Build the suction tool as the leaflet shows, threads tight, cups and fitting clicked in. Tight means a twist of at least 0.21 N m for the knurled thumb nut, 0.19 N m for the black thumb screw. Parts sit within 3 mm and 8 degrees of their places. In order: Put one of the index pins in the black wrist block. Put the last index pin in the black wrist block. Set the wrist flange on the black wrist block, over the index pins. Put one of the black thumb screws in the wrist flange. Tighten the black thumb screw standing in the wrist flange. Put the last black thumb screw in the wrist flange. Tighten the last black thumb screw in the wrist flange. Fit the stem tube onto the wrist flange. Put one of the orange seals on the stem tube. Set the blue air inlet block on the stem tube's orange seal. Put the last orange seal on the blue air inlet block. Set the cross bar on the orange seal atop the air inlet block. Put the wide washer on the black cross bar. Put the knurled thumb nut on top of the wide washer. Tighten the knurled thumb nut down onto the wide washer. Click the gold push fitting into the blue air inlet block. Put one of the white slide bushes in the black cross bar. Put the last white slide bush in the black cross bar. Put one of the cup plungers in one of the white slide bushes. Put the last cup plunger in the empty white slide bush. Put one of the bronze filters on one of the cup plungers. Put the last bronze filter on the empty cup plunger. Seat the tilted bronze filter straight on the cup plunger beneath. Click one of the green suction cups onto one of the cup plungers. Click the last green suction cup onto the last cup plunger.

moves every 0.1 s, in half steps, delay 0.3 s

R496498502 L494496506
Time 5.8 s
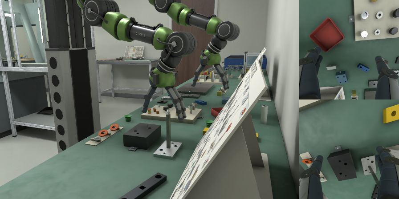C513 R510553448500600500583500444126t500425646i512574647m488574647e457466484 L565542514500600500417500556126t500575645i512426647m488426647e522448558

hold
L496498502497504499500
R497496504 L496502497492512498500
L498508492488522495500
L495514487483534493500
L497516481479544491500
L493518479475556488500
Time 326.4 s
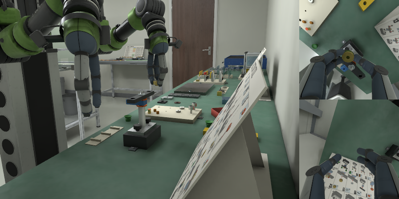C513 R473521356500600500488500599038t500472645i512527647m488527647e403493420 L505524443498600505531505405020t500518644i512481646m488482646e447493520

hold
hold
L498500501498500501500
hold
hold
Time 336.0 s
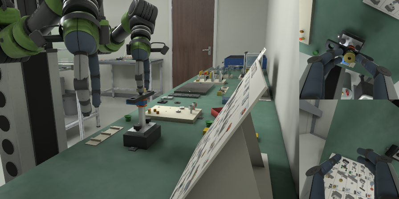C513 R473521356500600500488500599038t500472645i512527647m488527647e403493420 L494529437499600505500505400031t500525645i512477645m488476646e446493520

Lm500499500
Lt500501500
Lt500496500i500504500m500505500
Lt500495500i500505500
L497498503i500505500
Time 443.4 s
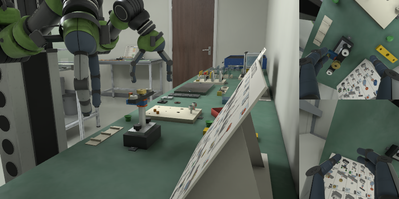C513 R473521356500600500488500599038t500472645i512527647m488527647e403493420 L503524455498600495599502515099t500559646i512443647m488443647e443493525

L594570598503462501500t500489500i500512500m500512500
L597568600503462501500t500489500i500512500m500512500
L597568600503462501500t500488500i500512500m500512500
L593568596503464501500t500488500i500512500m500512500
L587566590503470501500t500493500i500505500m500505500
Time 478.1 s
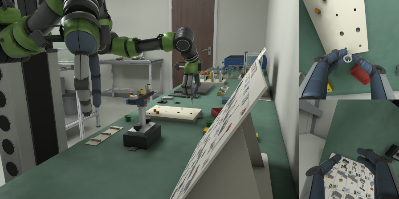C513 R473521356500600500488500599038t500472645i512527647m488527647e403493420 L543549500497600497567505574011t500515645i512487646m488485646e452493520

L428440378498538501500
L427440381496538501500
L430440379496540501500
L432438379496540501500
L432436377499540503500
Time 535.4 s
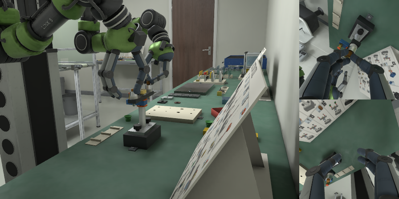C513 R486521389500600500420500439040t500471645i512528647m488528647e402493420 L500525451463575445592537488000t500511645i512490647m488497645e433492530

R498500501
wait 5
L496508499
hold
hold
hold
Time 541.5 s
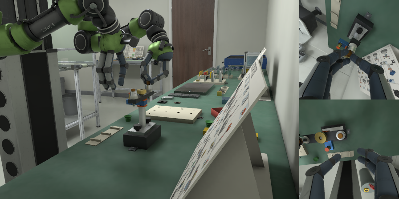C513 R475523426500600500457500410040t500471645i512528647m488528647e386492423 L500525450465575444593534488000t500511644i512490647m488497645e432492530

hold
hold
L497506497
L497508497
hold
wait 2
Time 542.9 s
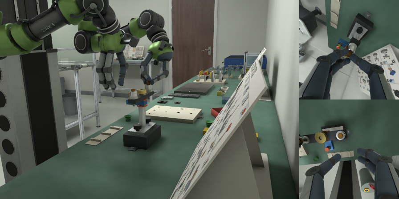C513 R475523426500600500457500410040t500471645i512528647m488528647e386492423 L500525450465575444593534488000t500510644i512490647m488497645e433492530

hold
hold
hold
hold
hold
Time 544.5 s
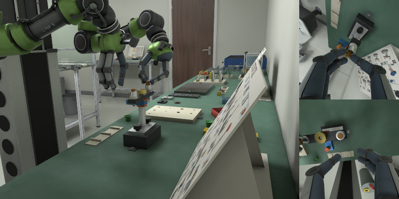C513 R475523426500600500457500410040t500471645i512528647m488528647e386492423 L500525450465575444593534488010t500512643i512483647m488488645e432492531

Lt500501501
Lt500493499
hold
Lt500495499
hold
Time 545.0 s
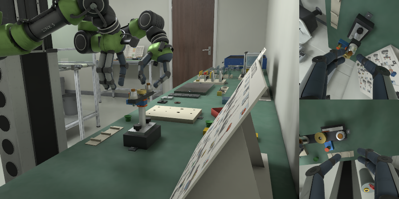C513 R475523426500600500457500410040t500471645i512528647m488528647e386492423 L500526450465575445593535488026t500526647i512483647m488483646e432492531

hold
L501494504
L502488506
L504480511
L505470515
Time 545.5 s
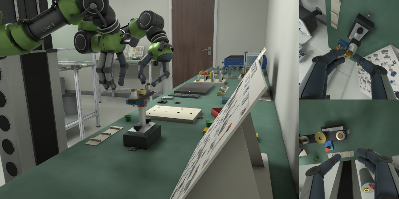C513 R475523426500600500457500410040t500471645i512528647m488528647e386492423 L500525450465575445593535488018t500519646i512483647m488483646e432492531

L508460518
L510454520
L509464516
hold
hold
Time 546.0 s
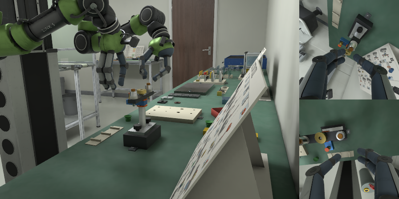C513 R475523426500600500457500410040t500471645i512528647m488528647e386492423 L501520452465575444593534488018t500519646i512483647m488483646e433492530

hold
hold
R483512486500516500500 L518514505504494501500
R467526469500534500500 L541532510513486502500t500503500i500496500m500496500
R451540452500556500500 L572554515525474505500t500511500i500488500m500488500
R445546444500568500500 L591570517533464506500
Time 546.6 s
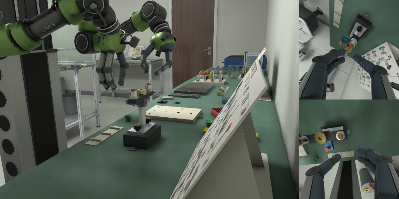C513 R475523426500600500457500410040t500471645i512528647m488528647e386492423 L502517454465575445593535488018t500519646i512483647m488483646e434493529

R450546447498564501500 L605584521543456503500
R458540454498552501500 L615592526551452501500
R471526469497532499500 L618596530557450495500
L623596530560452490500
L623594530558456484500
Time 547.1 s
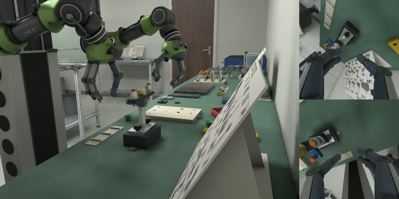C513 R467530417500600501430500429040t500471645i512528647m488528647e374489429 L516527457471582451592538509039t500529646i512472647m488473647e443493524

R497500499500502500500 L620592527555464481500
L609588526548472481500
R496500501 L594582525540480481500
L570574522529486485500
L547564517
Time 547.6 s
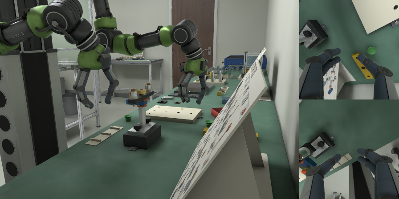C513 R464533413500600500421500439040t500471645i512528647m488528647e369487433 L540547463487597479584522549041t500530646i512471647m488471647e460492513

L526544511508496493500
hold
hold
hold
hold
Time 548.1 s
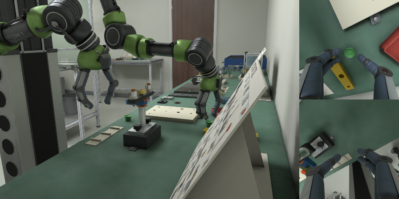C513 R464533413500600500420500439040t500471645i512528647m488528647e369487433 L555562467496600497580505560041t500530646i512471647m488471647e471488505

hold
L496510499
L496520499
L495528497502500499500
L499530496
L499526498
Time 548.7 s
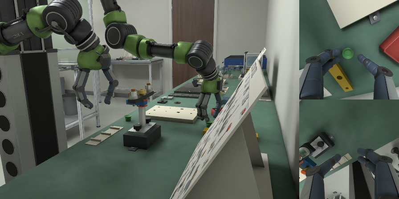C513 R464533413500600500420500439040t500471645i512528647m488528647e369487433 L555563467497600497580504560041t500530646i512471647m488471647e472488504

L500522500
hold
hold
hold
L498500501t500495500i500505500m500504500
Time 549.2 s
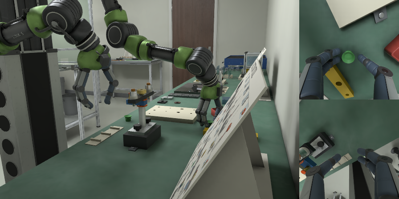C513 R464533413500600500420500439040t500471645i512528647m488528647e369487433 L555569467497600498580503560041t500530646i512471647m488471647e474487503

Lt500494500i500506500m500505500
Li500506500m500505500
Lt500494500i500506500m500505500
Lt500494500i500506500m500505500
Lt500494500i500506500m500505500
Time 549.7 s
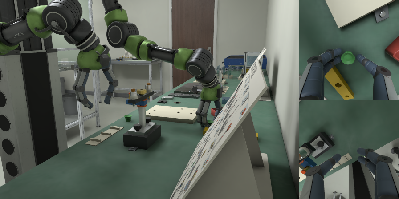C513 R464533413500600500420500439040t500471645i512528647m488528647e369487433 L555569467498600498580503560033t500525646i512475647m488475647e474487503

Lt500494500i500506500m500505500
Lt500494500i500506499m500505500
Lt500497500i500507499m500505500
L498494501t500496498i500504498m500502499
L498488501t500490496i500508497m500506498
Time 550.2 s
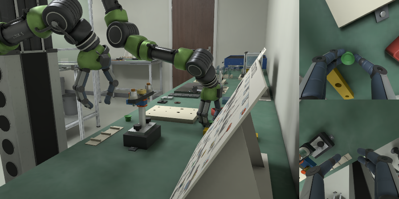C513 R464533413500600500420500439040t500471645i512528647m488528647e369487433 L555569467498600498580503560019t500518646i512483647m488481647e474487503

L500474500t500484493i500511495m500510496
L500466500t500484493i500513495m500512496
L500470500m500512495
Li500513495
hold
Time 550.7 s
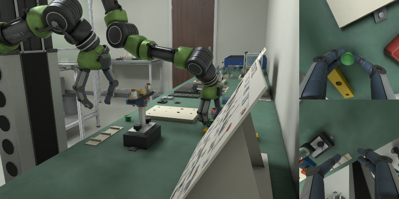C513 R464533413500600500420500439040t500471645i512528647m488528647e369487433 L555567467497600498580503560014t500515645i512485647m488483646e473487503

hold
hold
L482478495498504501500
L463458489498508501500
L435436481498514501500
L415424477498520501500
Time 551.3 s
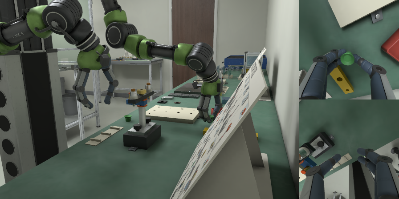C513 R464533413500600500420500439040t500471645i512528647m488528647e369487433 L555564466497600498580503560014t500515645i512485647m488483646e473487503

L400414475498526501500
L393408473497530503500
L390404472497534503500
L392404471497536503500
L390406472497538503500
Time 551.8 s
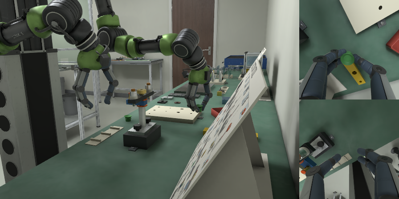C513 R464533413500600500420500439040t500471645i512528647m488528647e369487433 L542551462497600497586504550014t500515645i512485647m488483646e462491508

L390408472495536506500
L388408470497536505500
L387408469497532505500
L392414469497528505500
L404428474497522505500
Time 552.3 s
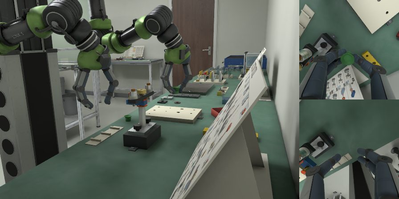C513 R464533413500600500420500439040t500471645i512528647m488528647e369487433 L521533456495600496596506528014t500515645i512485647m488483646e451493516

L427464481499514503500
L451498490
L472514496
hold
hold
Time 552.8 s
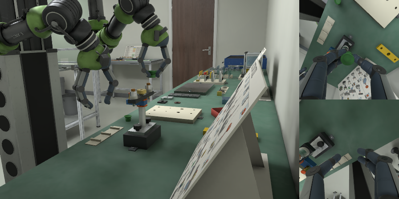C513 R464533413500600500420500439040t500471645i512528647m488528647e369487433 L503519451493600495599508513014t500515645i512485647m488483646e446493519

hold
hold
L498504501499500503500
L497510499
L497512499
L497512499
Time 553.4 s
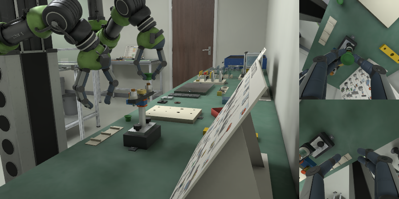C513 R464533413500600500420500439040t500471645i512528647m488528647e369487433 L500521451492600496599508512014t500515645i512485647m488483646e445493521

L497510499
L499508498
L500506500
L500506500
hold
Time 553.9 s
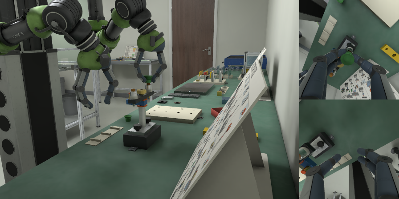C513 R464533413500600500420500439040t500471645i512528647m488528647e369487433 L499524450491599495599509512014t500515645i512485647m488483646e445493521

hold
hold
L499498503
L499492503t500487495i500513495m500513495
L499488503
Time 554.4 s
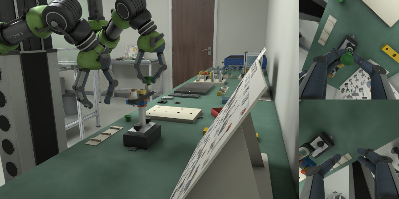C513 R464533413500600500420500439040t500471645i512528647m488528647e369487433 L500524450491599495599509512013t500515644i512485646m488483646e445493521

L498486501
L498488501
hold
L498498501
L498502501
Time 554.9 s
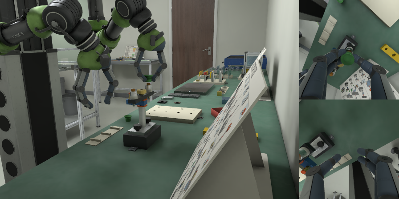C513 R464533413500600500420500439040t500471645i512528647m488528647e369487433 L500523450491599495599509512014t500515645i512485646m488483646e445493521

hold
hold
hold
hold
L501502504499500498500
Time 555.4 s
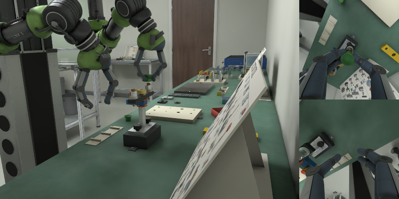C513 R464533413500600500420500439040t500471645i512528647m488528647e369487433 L499522450491599495599509512014t500515645i512485646m488483646e446493521

L501504504499500496500
L501508504
L499508504
L499508503
L498508501
L498508501
L498508501
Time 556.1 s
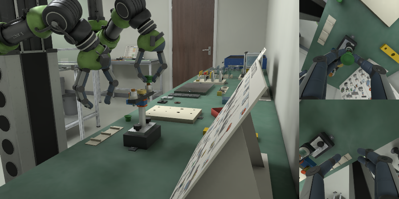C513 R464533413500600500420500439040t500471645i512528647m488528647e369487433 L500524450493600495599508511014t500515645i512485646m488483646e445493522

hold
hold
hold
L499502503t500484493i500515494m500515494
L499504503t500482492i500517493m500517493
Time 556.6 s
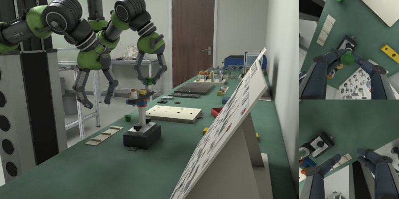C513 R464533413500600500420500439040t500471645i512528647m488528647e369487433 L500525450493600495599508511014t500515645i512485646m488483646e445493522

L499508503
L499510503
L501512502
L501512502
hold
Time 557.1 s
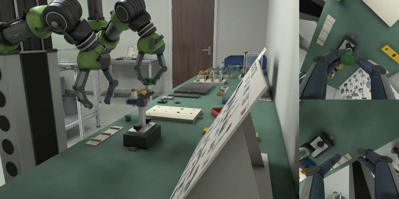C513 R464533413500600500420500439040t500471645i512528647m488528647e369487433 L500526450493600495599508511013t500515644i512485646m488483646e445493522

hold
L501506502
L501502502
L501496502
L501492502
L501486502
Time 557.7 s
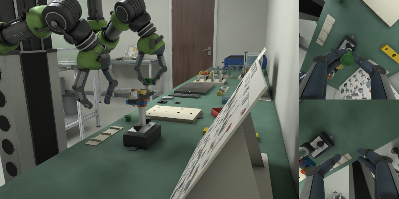C513 R463533414500600500420500439040t500471645i512528647m488528647e369487433 L500526450493600494599508512013t500514644i512485646m488483646e445493522

L500484500
L500484500
hold
hold
hold
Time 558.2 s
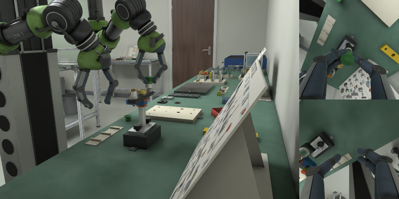C513 R464533413500600500420500439040t500471645i512528647m488528647e369487433 L500524450493600495599508512013t500515644i512485646m488483646e445493522

hold
hold
L498506501
L498512501
L498514501
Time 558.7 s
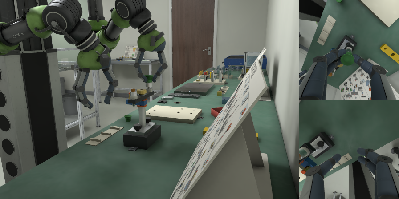C513 R464533413500600500420500439040t500471645i512528647m488528647e369487433 L500523450493600495599508511013t500515644i512485646m488483646e445493521

L498514501t500487495i500513495m500513495
Lt500495499i500504499m500505499
Lt500501500i500499500m500499500
Lt500502500i500498500m500498500
Lt500503500i500497500m500497500
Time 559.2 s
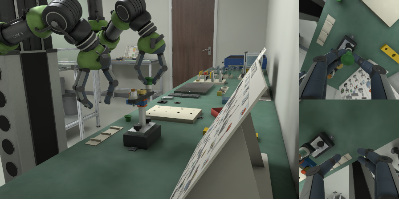C513 R464533413500600500420500439040t500471645i512528647m488528647e369487433 L500525450493600495599508511013t500515645i512485646m488483646e445493522

L498502501t500504500i500496500m500496500
Lt500512500i500487500m500488500
Li500488500m500490500
Li500492500m500494500
hold
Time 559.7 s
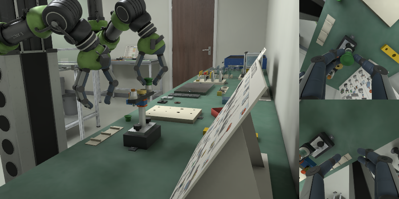C513 R464533413500600500420500439040t500471645i512528647m488528647e369487433 L500526450493600495599508511021t500519645i512482646m488480646e445493522

L499496503
L499488503
L499476503t500501500
L498460501
L498452501
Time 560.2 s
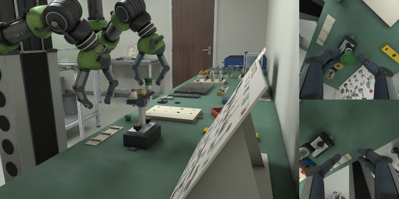C513 R464533413500600500420500439040t500471645i512528647m488528647e369487433 L500526450493600495599508511041t500529645i512471646m488471646e445493522

L498460501
hold
hold
L498496501
hold
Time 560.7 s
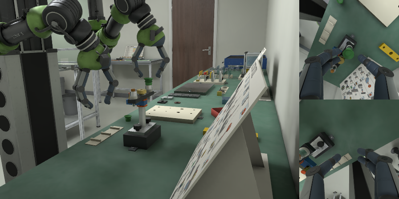C513 R464533413500600500420500439040t500471645i512528647m488528647e369487433 L500519450493600495599508511042t500530645i512471646m488471646e446493520

hold
R503500476 L488500527
R507500450 L477506553
R515502415 L463518583
R518502398 L452536601
R518502390 L446560607502500499500
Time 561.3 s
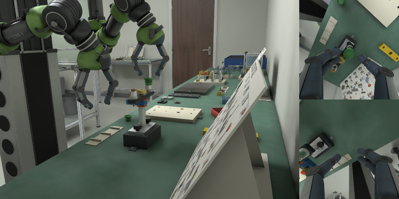C513 R464533412500600500420500439040t500471645i512528647m488528647e370487433 L499518452493600495599508511042t500530645i512471646m488471646e446493520

R512500393 L445584604503500497500
R509498409 L448604594505500496500
R504498427 L450616587505500496500
R502498453 L449622583505500496500
L446622582505500496500
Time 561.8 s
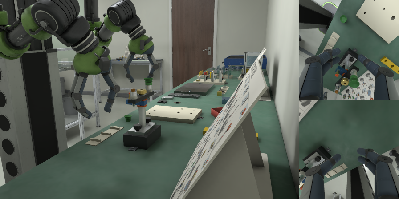C513 R467534394500600501420501439040t500471645i512528647m488528647e384491433 L491526469493600495599507512042t500530645i512471646m488471646e434491540

L451614576
R499498498 L458604568503500497500
L470588550
L479570532
L488546516
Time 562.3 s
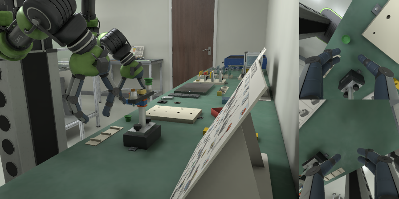C513 R468533385500600500420500439040t500471645i512528647m488528647e391492430 L481552486496600499599504512042t500530645i512471646m488471646e425484558

hold
hold
hold
hold
L497508499
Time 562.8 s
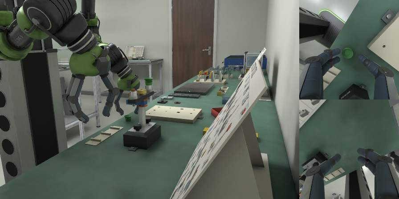C513 R468533384500600500420500439040t500471645i512528647m488528647e391492430 L478563492496600500599504512042t500530645i512471646m488471646e423482563

L496518499
L496526499
L498530501
L498528501
L498522501
L498514501
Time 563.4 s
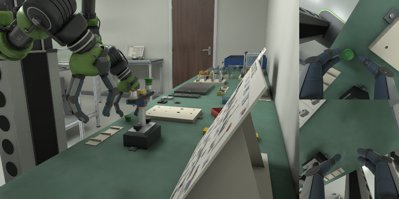C513 R468533385500600500420500439040t500471645i512528647m488528647e391492430 L477565491496600500599504512042t500530645i512471646m488471646e424482562

hold
hold
Lt500497500i500504500m500504500
Lt500496500i500505500
Lm500504500
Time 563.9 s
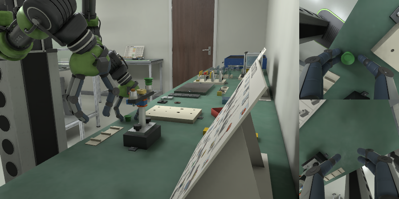C513 R468533385500600500420500439040t500471645i512528647m488528647e391492430 L477569492496600500599504512042t500530645i512471646m488471646e425483561

Lt500496500i500505500m500504500
Lt500496500i500505500m500504500
Li500505500m500504500
Lt500496500i500505500m500504500
Li500505500m500504500
